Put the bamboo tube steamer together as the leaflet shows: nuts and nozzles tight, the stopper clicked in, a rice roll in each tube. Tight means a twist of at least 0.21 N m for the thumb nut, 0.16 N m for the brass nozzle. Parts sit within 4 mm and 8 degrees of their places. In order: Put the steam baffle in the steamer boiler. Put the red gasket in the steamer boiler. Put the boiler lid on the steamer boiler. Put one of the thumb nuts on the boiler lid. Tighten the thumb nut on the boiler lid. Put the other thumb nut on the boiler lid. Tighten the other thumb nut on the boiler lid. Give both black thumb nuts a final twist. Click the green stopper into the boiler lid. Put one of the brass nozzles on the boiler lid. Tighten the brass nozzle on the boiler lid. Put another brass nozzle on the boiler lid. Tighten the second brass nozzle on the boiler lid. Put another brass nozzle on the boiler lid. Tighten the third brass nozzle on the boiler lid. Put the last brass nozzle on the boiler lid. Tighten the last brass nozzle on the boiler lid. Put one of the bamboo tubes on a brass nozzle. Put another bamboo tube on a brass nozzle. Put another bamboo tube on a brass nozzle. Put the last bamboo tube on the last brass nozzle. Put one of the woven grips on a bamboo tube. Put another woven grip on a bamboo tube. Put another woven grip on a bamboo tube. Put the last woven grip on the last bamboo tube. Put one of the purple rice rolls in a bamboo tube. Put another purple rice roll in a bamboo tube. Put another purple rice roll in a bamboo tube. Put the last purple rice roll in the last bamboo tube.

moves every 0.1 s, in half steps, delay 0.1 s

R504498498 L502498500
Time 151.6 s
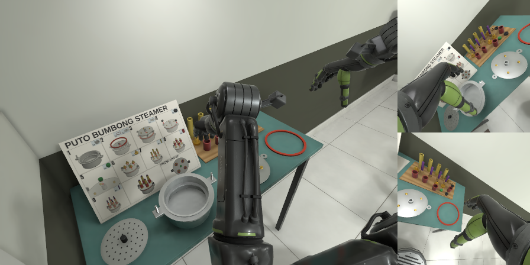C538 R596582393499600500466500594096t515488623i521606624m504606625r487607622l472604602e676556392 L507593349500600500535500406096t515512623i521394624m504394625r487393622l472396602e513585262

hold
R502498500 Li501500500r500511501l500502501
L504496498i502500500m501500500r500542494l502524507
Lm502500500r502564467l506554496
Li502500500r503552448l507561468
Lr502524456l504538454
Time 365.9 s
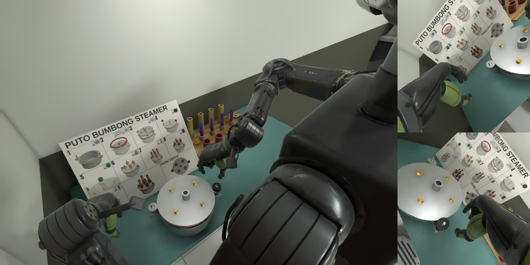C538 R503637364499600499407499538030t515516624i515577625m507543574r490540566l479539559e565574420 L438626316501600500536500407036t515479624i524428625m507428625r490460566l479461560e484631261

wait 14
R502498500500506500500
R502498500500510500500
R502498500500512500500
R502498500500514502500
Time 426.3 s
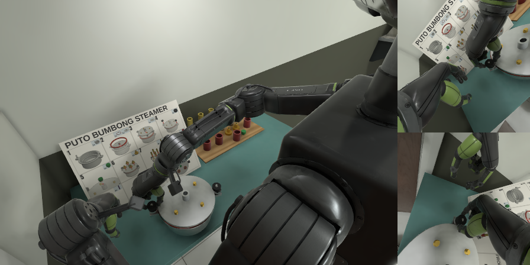C538 R456636335499600499402499480013t513527625i515567626m507544573r490541566l479539560e537583392 L438626316501600500536500407036t515479624i524428625m507428625r490460566l479461560e484632262

Rt500495500i500504500
Rt495497500i505503500
Rt488502500i511499500
Rt484506500i515494500
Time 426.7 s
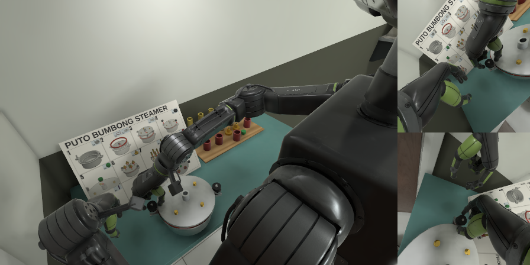C538 R456636335499600499402499480020t511523625i518571626m507544573r490541566l479539560e537583392 L438626316501600500536500407036t515479624i524428625m507428625r490460566l479461560e484632262

Rt486508500i513492500
Rt495509500i506492500
Rt503509500i499492499
Rt507510499i495491498
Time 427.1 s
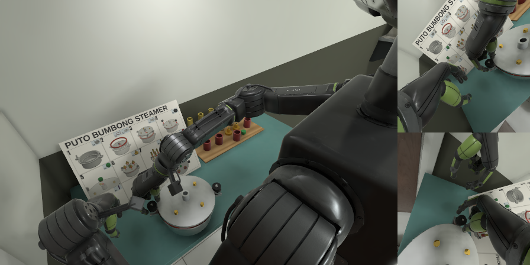C538 R456636335500600499402499480007t497531625i532562626m507544573r490541566l479539560e537583392 L438626316501600500536500407036t515479624i524428625m507428625r490460566l479461560e484632262

Rt507506500i495494499
Rt507504500i496496499
Rt507503500i495497499
Rt509503499i495498498
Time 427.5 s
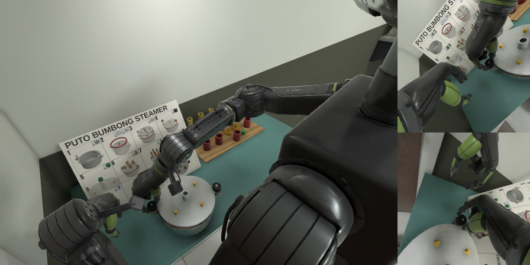C538 R456636335499600499402499480004t500533625i529560626m507544573r490541566l479539560e537583392 L438626316501600500536500407036t515479624i524428625m507428625r490460566l479461560e484632262

Rt510503499i494498498
Rt511503499i494497498
Rt511504499i493496499
Rt510505499i493495499
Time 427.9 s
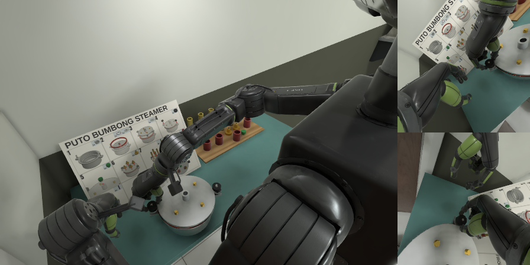C538 R456636335499600499402499480011t506529625i522565626m507544573r490541566l479539560e537583392 L438626316501600500536500407036t515479624i524428625m507428625r490460566l479461560e484632262

Rt509507498
Rt505500500i496501500
Rt503497499i498503499
Rt502496500i499505500
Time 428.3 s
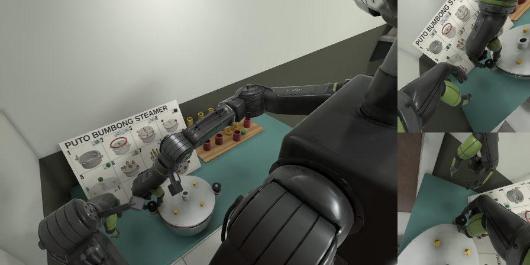C538 R456636335499600499402499480014t513526625i515567626m507544573r490541566l479539560e537583392 L438626316501600500536500407036t515479624i524428625m507428625r490460566l479461560e484632262

Rt498497500i503503500
Rt491500500i509500500
Rt485504500i514495500
Rt484508500i514493500
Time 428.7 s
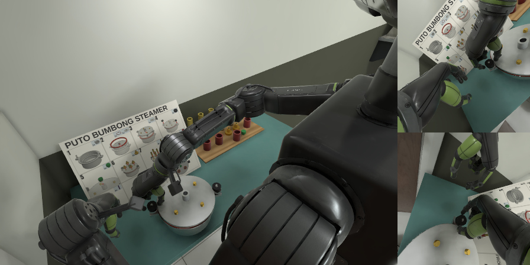C538 R456636335500600499402499480018t509524625i521570626m507544573r490541566l479539560e537583392 L438626316501600500536500407036t515479624i524428625m507428625r490460566l479461560e484632262

Rt491508500i509492500
Rt499509500i501492499
Rt506509500i496492499
Rt507508499i495492498
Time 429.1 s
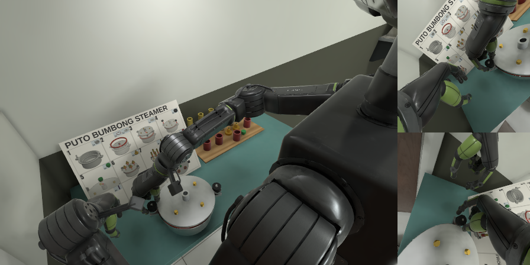C538 R456636335500600499402499480005t498533625i531560626m507544573r490541566l479539560e537583392 L438626316501600500536500407036t515479624i524428625m507428625r490460566l479461560e484632262

Rt507505500i496495499
Rt507504500i496496499
Rt508503500i495497499
Rt510503499i494497498
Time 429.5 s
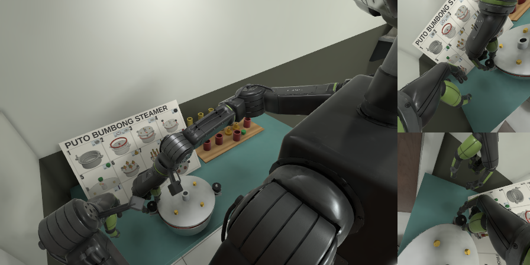C538 R456636335499600499402499480005t500533625i528561626m507544573r490541566l479539560e537583392 L438626316501600500536500407036t515479624i524428625m507428625r490460566l479461560e484632262

Rt511503499i493497498
Rt511504499i492497498
Rt511505498i493496498
Rt510507498i494495498
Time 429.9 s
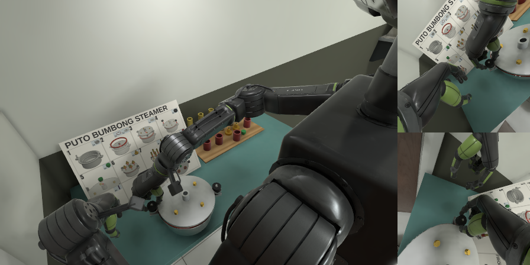C538 R456636335499600499402499480012t508528625i520566626m507544573r490541566l479539560e537583392 L438626316501600500536500407036t515479624i524428625m507428625r490460566l479461560e484632262

hold
Rt503498500i497502500
Rt501496500i499505500
Rt500496500i501504500
